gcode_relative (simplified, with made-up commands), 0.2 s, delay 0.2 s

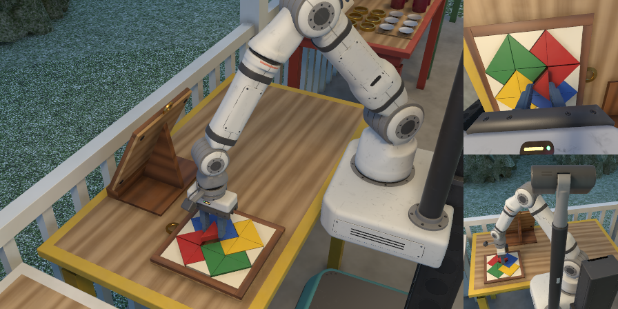R 390 339 57, -1 0 -100, 100 -6 0, 33. Base. Camera -35 1140 960, 34 -73 -60, -91 -42 -1

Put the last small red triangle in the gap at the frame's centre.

G91 G1 X0.3 Y0.3 Z-0.6 A0.0 B0.0 C0.0 S29.6
